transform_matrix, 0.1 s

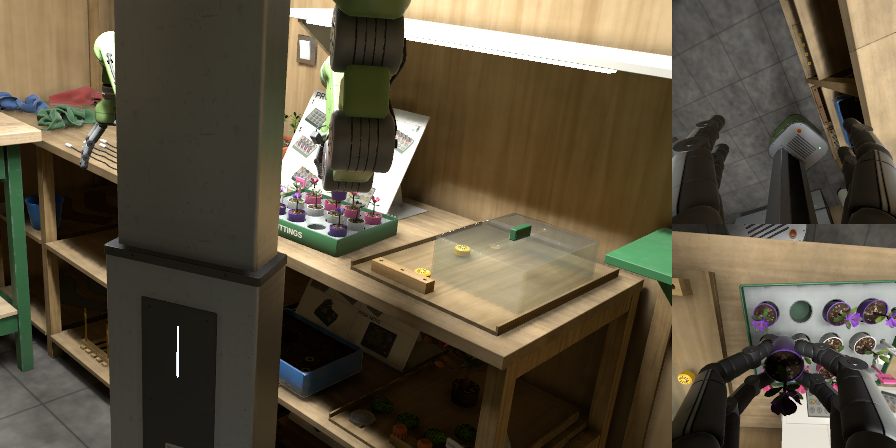R 455 -53 988, 10 -4 -99, 35 94 -1, 23, tips 19 -19 146, 18 20 146, -18 18 145, -18 -18 145. L 333 461 981, 0 0 -100, 64 -77 0, 126, tips 18 74 147, 18 -74 147, -18 -74 147, -18 74 147. Base. Camera -1144 -560 1473, 90 29 -33, 33 -94 8
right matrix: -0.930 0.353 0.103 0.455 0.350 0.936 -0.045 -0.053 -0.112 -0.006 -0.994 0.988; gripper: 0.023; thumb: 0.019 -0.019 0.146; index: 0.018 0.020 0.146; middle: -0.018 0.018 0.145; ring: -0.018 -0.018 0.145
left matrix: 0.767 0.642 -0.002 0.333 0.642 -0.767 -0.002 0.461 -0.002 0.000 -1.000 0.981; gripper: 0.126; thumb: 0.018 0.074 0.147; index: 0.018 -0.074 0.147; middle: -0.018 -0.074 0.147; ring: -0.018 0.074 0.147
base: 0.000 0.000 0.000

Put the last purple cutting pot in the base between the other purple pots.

right matrix: -0.931 0.352 0.100 0.441 0.350 0.936 -0.038 -0.021 -0.107 -0.001 -0.994 0.970; gripper: 0.008; thumb: 0.018 -0.013 0.144; index: 0.019 0.010 0.143; middle: -0.017 0.011 0.143; ring: -0.017 -0.011 0.144
left matrix: 0.767 0.642 -0.002 0.333 0.642 -0.767 -0.001 0.461 -0.002 0.000 -1.000 0.981
